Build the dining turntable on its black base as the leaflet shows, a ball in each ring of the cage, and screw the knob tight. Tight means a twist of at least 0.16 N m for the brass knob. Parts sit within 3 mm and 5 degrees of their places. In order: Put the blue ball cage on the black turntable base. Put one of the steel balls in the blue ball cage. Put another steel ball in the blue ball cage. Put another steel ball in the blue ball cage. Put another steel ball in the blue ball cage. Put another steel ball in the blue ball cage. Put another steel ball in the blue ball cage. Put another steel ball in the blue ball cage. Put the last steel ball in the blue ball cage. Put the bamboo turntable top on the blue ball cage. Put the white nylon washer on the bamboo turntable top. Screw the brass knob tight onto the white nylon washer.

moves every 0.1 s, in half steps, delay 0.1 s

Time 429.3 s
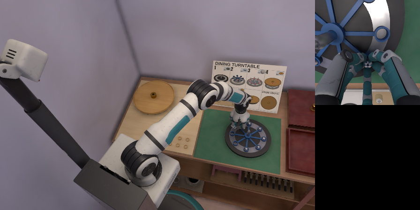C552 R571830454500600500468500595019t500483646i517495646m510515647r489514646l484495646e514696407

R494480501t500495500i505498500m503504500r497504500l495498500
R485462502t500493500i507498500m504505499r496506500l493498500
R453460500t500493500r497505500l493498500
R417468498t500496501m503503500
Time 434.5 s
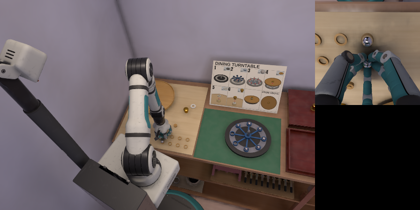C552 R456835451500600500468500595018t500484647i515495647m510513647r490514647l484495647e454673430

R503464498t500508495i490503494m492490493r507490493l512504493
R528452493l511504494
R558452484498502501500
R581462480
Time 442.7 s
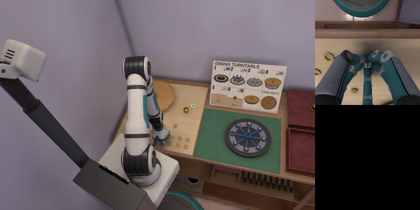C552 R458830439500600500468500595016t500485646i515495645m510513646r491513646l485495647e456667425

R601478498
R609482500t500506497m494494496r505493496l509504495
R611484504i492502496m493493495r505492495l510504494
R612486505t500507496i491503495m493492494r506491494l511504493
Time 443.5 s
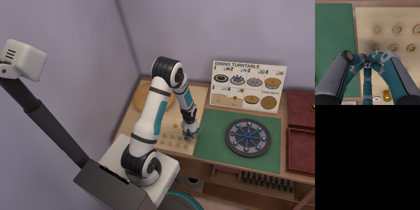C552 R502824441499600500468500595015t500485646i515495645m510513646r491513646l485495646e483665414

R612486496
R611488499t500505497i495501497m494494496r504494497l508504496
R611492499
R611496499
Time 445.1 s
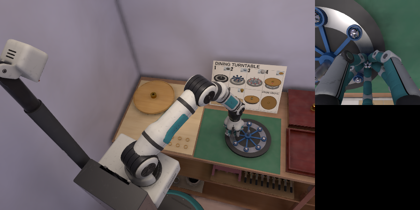C552 R560830441500600500468500595016t500485646i515495646m510513646r490514646l485495646e512685404

hold
R497498499
hold
hold
hold
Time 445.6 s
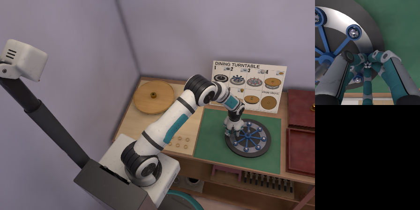C552 R560830441500600500468500595016t500485646i515495646m510513646r490514646l485495646e512685404

R499500498t500503499i498501499m497497498r502497498l504502498
Rt500501500i499500500m500499500r500499500l501500500
R500500500t500499500i501500500m500501500r500501500l499500500
Rm500501500r500501500
Rt500499499i501500499m500501499r499501499l499500499
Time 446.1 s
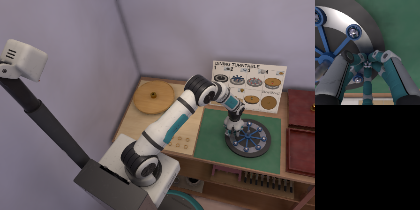C552 R560830442500600500468500595019t500484647i516495646m511514647r490515647l484494647e512685404

R497496499t500498500i501499500m501501500
R494480501t500495500i505498500m503504500r497504500l495498500
R487462505t500491500i509497501m505507500r495507500l492497500
R463460524t500489500i512496501m506509500r493509501l489497501
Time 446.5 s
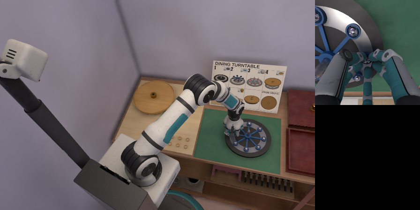C552 R559827442500600500468500595025t500480646i518494646m512516647r488517646l481494646e511684404

R435468543t500488500i513496501m507510500r493509500l488497500
R417474556t500488500i512496500m507510500r493510500l488496500
R409476559r495506500
R407480560
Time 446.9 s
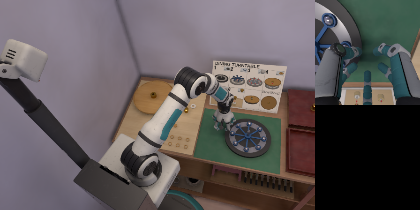C552 R545821452500600500468500595052t500466646i532489646m520527646r480528646l468490646e503677408

R410484560
R412486564
R412488567
R410492568
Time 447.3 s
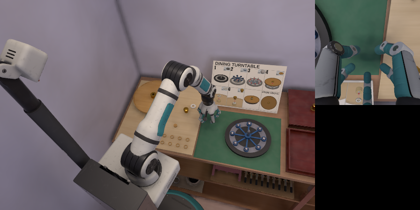C552 R523817468500600500468500595058t500463646i535488646m522530646r478529646l465488646e489673417

R409492570
R411492569
R413492568
R417492563
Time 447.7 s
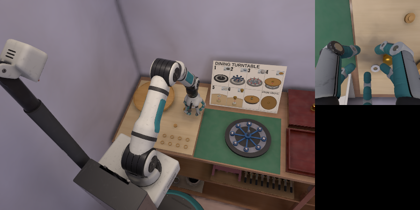C552 R505816482500600500468501595058t500463646i535488646m522530646r478529646l465488646e480674423

R417494561
R417494561
R417494563
R414496563
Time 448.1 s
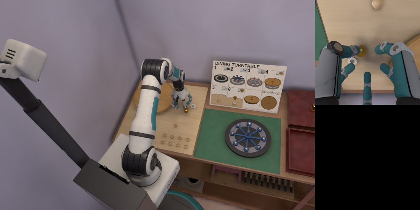C552 R484815498500600500468500595058t500463646i535488646m522530646r478529646l465488646e467678430

R411498562
R413496561
R416494562
R414494563
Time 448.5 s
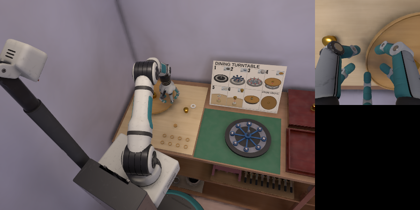C552 R468815510500600500468501595058t500463646i535488646m522530646r478529646l465488646e459683434

R413498561
R414506558
R419512555
R435516543
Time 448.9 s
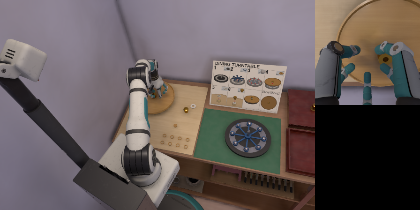C552 R448816524500600499468501595058t500463646i535488646m522530646r478529646l465488646e449694439

R453518530
R476510514
hold
hold
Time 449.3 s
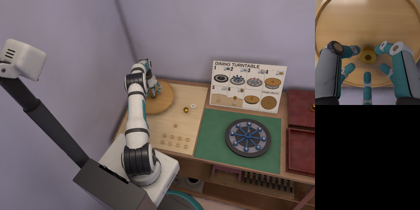C552 R440819530500600500468500595058t500463646i535488646m522530646r478529646l465488646e443705441

hold
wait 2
R502498496
hold
hold
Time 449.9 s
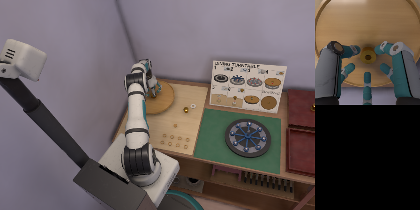C552 R440819530500600500468500595058t500463646i535488646m522530646r478529646l465488646e444705441

hold
R502512499
R501528502
R501536502
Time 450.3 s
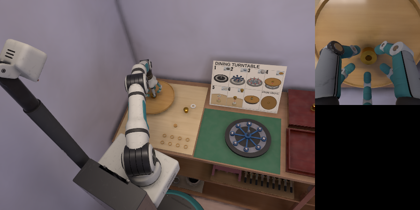C552 R440822530500600500468500595058t500463646i535488646m522530646r478529646l465488646e444708442

R499532503
R500528500
R499520498
R498510497
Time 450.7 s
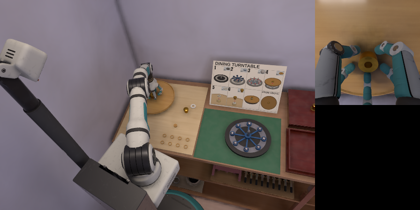C552 R440829531500600500468500595058t500463646i535488646m522530646r478529646l465488646e444714442

hold
hold
hold
R502496496501500502500t500501500i499500500m499499500r501499500l501501500
Rt500504500i496501500m497496500r503496500l504502500
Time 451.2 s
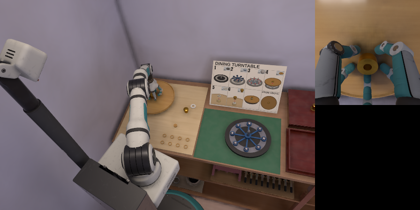C552 R440829531500600500468500595058t500463646i535488646m522530646r478529646l465488646e443715442

Rt500508500i493502500m495493500r505494500l508503500
Rt500510500i490503500m494491500r506492500l510503500
Rt500511500i489504500m493491500r507491500l511503500
Rt500511500i489504500m493490500r507490500l511503500
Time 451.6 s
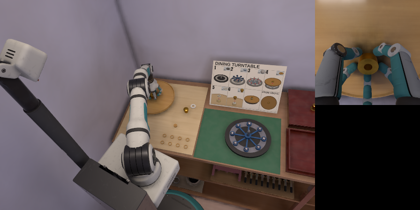C552 R440829531499600500468500595044t500470646i530490646m518524647r482524647l471491647e444715442

Rt500501500i499501500m498498499r502498499l501500500
Rt500505496i492503495m493491494r507491494l509503495
Rt500511492i483505489m488484488r512484488l517506489
Rt500515491i479507487m486481486r515481486l521507487
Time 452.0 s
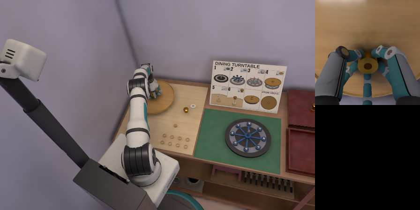C552 R440829531499600500468499595037t500475646i525492647m516522647r484522647l476492647e444715442

Rt500514493i480506489m486482488r514482488l519507489
R500496496
R500494496
R505480492
R514462485
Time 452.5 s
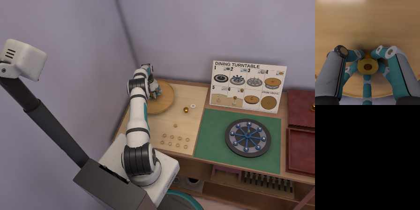C552 R440829531499600500468500595036t500475645i525492646m516521646r484521646l476492646e444715442

R535450465
R555446444
R568452430
R574462426
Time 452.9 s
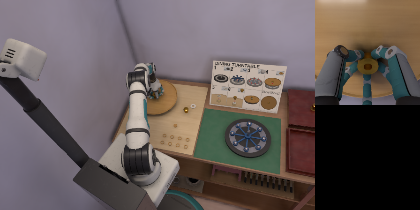C552 R447822524499600500468499595036t500475646i525492646m516521646r484521646l476492646e447699440

R574472421r515484488
R573476419
R579476421
R585476424
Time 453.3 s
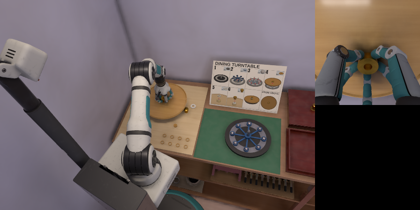C552 R463816507499600501468499595036t500475646i524492646m516521646r484521646l477492646e456682434

R587476427
R587478427
R588478429
R588478429
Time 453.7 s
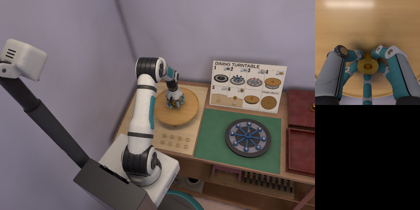C552 R482813492499600501468499595036t500475646i525492646m516521646r484521646l477492646e466672427

R588480429
R587480432m485484488
R589482435
R590482437
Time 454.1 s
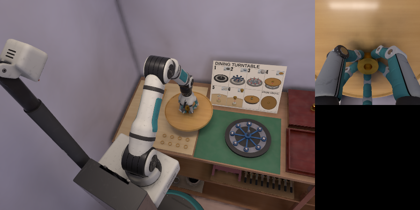C552 R501810477499600501468499595036t500475646i524492646m516521646r484521646l477492646e476666419

R592486436
R592488436
R591488439
R592486443
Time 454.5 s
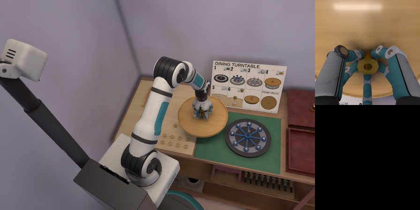C552 R521808463499600501468499595036t500475646i524492646m516521646r484521646l477492646e487664411

R595484448
R598482449
R599482451
R600484450
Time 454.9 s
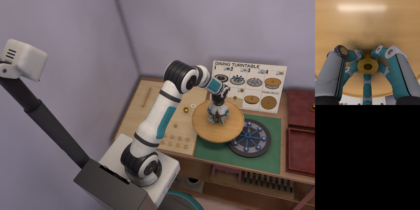C552 R542805452499600500468499595036t500475646i524492646m516521646r484521646l477492646e496665404

R604488452
R606492455m484484488
R600494457
R588498457
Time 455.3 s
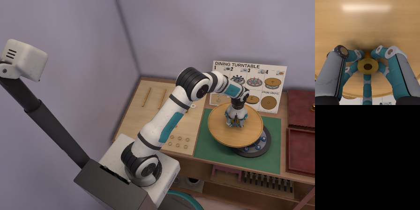C552 R565804442498600500468499595036t500475645i524492646m516521646r484521646l477492646e507670398

R565506468
R540514481
R516508493
hold
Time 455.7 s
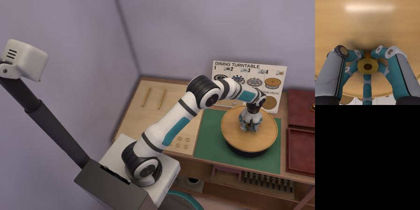C552 R580807435498600500468499595036t500475645i524492646m516521646r484521646l477492646e514678394

hold
R496494500m484484488r516484488l518508489
hold
hold
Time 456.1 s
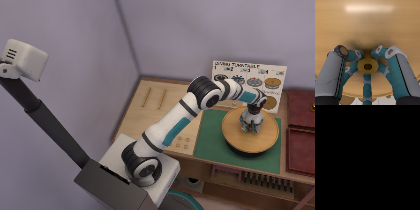C552 R581807435499600500468499595036t500475645i524492646m516521646r484521646l476492646e515678394

R497494499
R496494500
hold
hold
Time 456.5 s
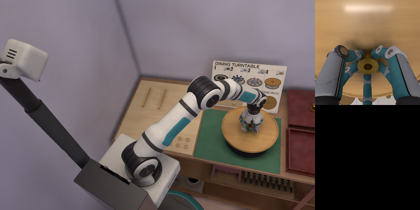C552 R580807435499600500468499595036t500475645i524492646m516521646r484521646l476492646e515678394

hold
R502504499
R503516498
R503522498
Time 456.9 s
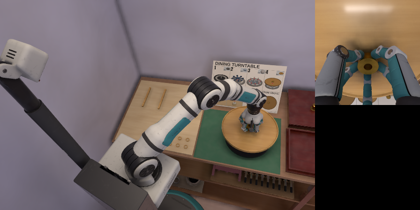C552 R581809435499600500468499595036t500475645i524492646m516521646r484521646l476492646e515679395

R500518500
R497516499
R497516499
R498520501m483484488l518507490
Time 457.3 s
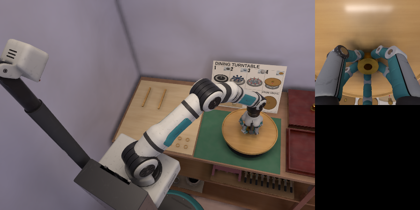C552 R581814435499600500468499595036t500475645i524492646m516521646r484521646l476492646e517683395

R497526502
R498528501
R499526503
R500518500
